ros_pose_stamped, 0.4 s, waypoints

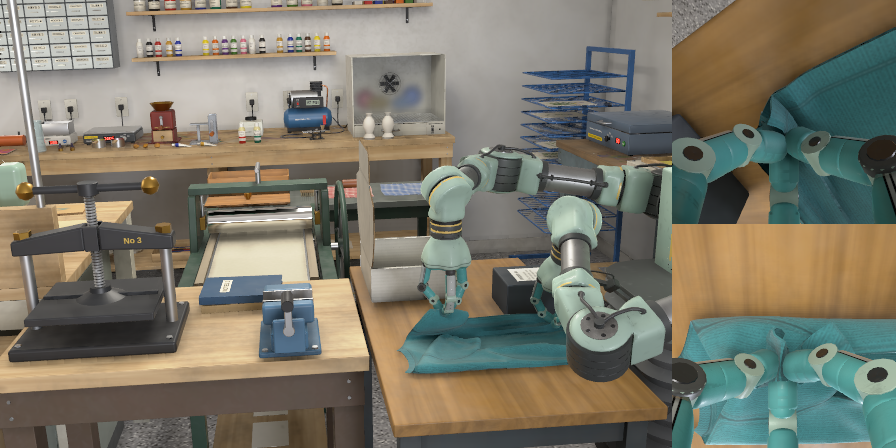R 562 -54 69, -1 0 -100, -87 50 1, 2, tips 0 -11 144, 8 3 142, -7 3 142. L 344 -53 33, 0 -30 -95, 0 95 -30, 0, tips 0 9 143, 5 -3 141, -5 -3 141. Base. Camera 853 1266 622, -6 -96 -27, -100 7 -3
right_pose: {position: {x: 0.5620, y: -0.0537, z: 0.0694}, orientation: {x: 0.502, y: -0.865, z: -0.001, w: 0.004}}
right_gripper: {position: 0.0023}
right_thumb: {thumb_x: 0.0000, thumb_y: -0.0110, thumb_z: 0.1436}
right_index: {index_x: 0.0080, index_y: 0.0030, index_z: 0.1418}
right_middle: {middle_x: -0.0073, middle_y: 0.0033, middle_z: 0.1419}
left_pose: {position: {x: 0.3436, y: -0.0526, z: 0.0332}, orientation: {x: 0.002, y: -0.988, z: 0.152, w: 0.001}}
left_gripper: {position: 0.0000}
left_thumb: {thumb_x: 0.0000, thumb_y: 0.0090, thumb_z: 0.1433}
left_index: {index_x: 0.0050, index_y: -0.0034, index_z: 0.1409}
left_middle: {middle_x: -0.0050, middle_y: -0.0028, middle_z: 0.1414}
base: {forward: 0.0000, left: 0.0000, turn_left: 0.000}

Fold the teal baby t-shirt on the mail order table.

right_pose: {position: {x: 0.5632, y: -0.0267, z: 0.0583}, orientation: {x: 0.502, y: -0.865, z: -0.002, w: 0.003}}
right_gripper: {position: 0.0160}
right_thumb: {thumb_x: 0.0000, thumb_y: 0.0094, thumb_z: 0.1302}
right_index: {index_x: -0.0164, index_y: -0.0093, index_z: 0.1229}
right_middle: {middle_x: 0.0167, middle_y: -0.0097, middle_z: 0.1219}
left_pose: {position: {x: 0.3437, y: -0.0465, z: 0.0290}, orientation: {x: 0.002, y: -0.977, z: 0.214, w: 0.003}}
left_gripper: {position: 0.0181}
left_thumb: {thumb_x: 0.0000, thumb_y: -0.0106, thumb_z: 0.1305}
left_index: {index_x: -0.0162, index_y: 0.0094, index_z: 0.1228}
left_middle: {middle_x: 0.0174, middle_y: 0.0099, middle_z: 0.1220}
